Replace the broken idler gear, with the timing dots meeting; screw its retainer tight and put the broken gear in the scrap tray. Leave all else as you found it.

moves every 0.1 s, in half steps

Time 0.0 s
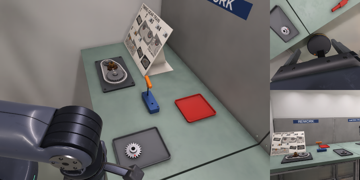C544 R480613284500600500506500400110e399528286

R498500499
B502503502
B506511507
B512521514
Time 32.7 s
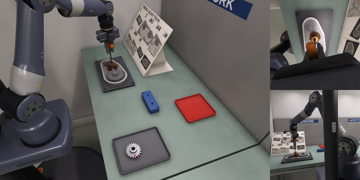C544 R464633465500600500588500547017e424540398

R500498497500608500500
R500498497500606500500
R500498497500606500500
R500498497502606501500
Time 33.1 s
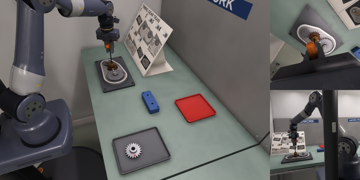C544 R464633465500600499595500468017e424540398

R498500496502606501500
R498498496500606500500
R498498499500606500500
R498498499500606500500
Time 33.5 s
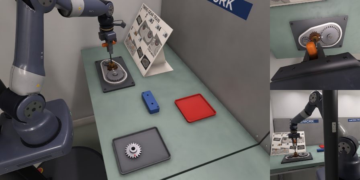C544 R464633464500600500551500414017e424539398

R500498497500606500500
R500498497500606500500
R500500497500606500500
R498500499500608500500
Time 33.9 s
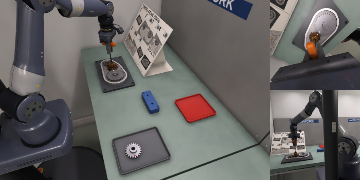C544 R464633464499600500463500407017e424539398

R498498499500606500500
R500496497501598498500
R500498497501590498500
R498498499500574500500
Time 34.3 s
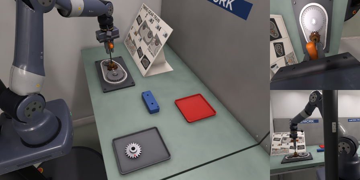C544 R464633464500600500414500448017e424539398

R498498499500558500500
R500498497500538500500
R500498497500524500500
R500498497500512500500
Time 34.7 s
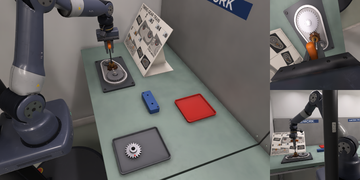C544 R463633464500600500402500480017e424539398

hold
hold
R500502497
R498506499
R498508499
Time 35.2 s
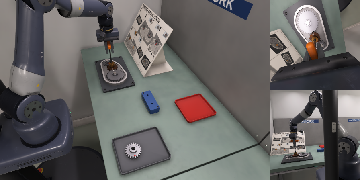C544 R463634464500600500402500480017e424540398

R500506497
R500504497500494500500
R500500497502484501500
R500500497502470501500
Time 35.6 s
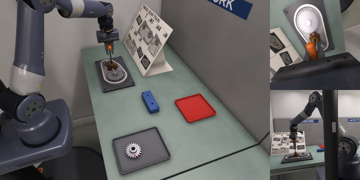C544 R463635464500600500403500474017e424540399

R500498497500454500500
R500498497500438500500
R500498497500424500500
R500498497500410500500
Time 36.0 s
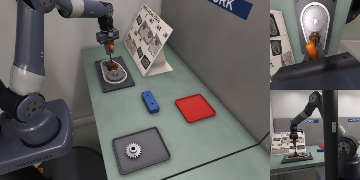C544 R464635464500600500419500441017e424540398

R500498497500402500500
R500498497499402502500
R500498497499402502500
R500498497500400500500
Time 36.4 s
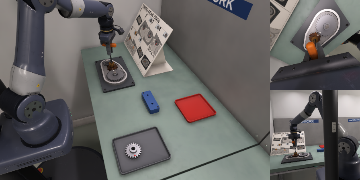C544 R464635464500600500489500401017e424540399

R500498497502400501500
R500498497500400500500
R498498499500400500500
R498498499500400500500
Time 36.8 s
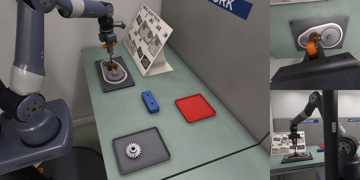C544 R464635464500600500561500420017e424540398

R498498499499400502500
R498498499499398502500
R500498497502402501500
R500498497502400501500
